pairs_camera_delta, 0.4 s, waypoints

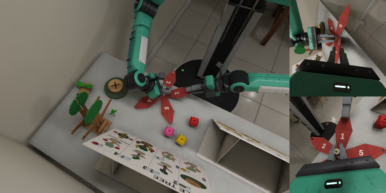R 107 -30 971, 71 17 68, 22 87 -44, 13. L 207 -28 931, -82 16 54, 55 43 71, 15. Base. Camera 888, 1 -45 -89

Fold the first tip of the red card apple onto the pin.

R: position x=-1 y=+2 z=+3 rotation rx=+0.0 ry=-0.1 rz=+0.1 grip=-13 | L: position x=-43 y=-21 z=-31 rotation rx=+0.3 ry=-2.1 rz=+1.0 | base forward=+0 left=+0 turn_left=+0.0
